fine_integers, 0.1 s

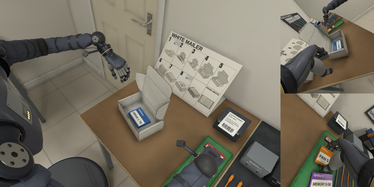R 620 -392 826, 0 0 -100, 98 19 0, 66, tips 15 4 125, 21 85 126, 4 85 125, -13 84 122, -28 78 109. L 525 143 934, 6 -20 -98, -28 94 -21, 40, tips 15 -19 125, 21 -74 125, 4 -74 125, -13 -75 122, -27 -77 109. Base. Camera 245 -478 1569, 37 55 -75, 84 -55 1
62039,-39247,82570,-19939,-24212,-24,6615,1492,390,12461,2084,8506,12586,395,8503,12530,-1282,8450,12151,-2767,7837,10922,52505,14283,93366,-4403,30670,-3237,3996,1498,-1930,12456,2115,-7436,12508,403,-7416,12491,-1253,-7536,12193,-2748,-7676,10929,0,0,0

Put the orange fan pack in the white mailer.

62083,-39390,86650,-19951,-24206,-36,6626,1477,349,12457,2084,8706,12586,395,8403,12530,-1182,8450,12151,-2767,7737,10922,52469,14291,93408,-4401,30665,-3239,3966,1521,-1941,12383,2090,-7394,12485,407,-7409,12495,-1258,-7569,12189,-2757,-7668,10932,2,-1,-1
